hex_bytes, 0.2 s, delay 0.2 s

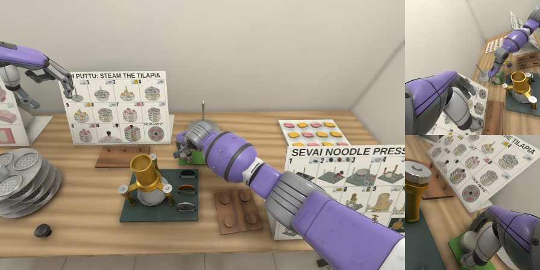R -71 594 435, 0 100 0, -50 0 86, 60, tips 15 10 124, 24 85 125, 7 85 125, -10 40 66. L -356 257 351, 0 100 0, -77 0 -64, 52, tips 15 -13 125, 24 -80 125, 6 -80 125, -10 -40 66. Base. Head 0 48. Camera 621, 0 74 67, 100 0 0

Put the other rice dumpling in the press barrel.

8008008008008008007D58008008008007EF8008007F080080080080080080080080080080075C800800800800800800800800800800800800800800800800800
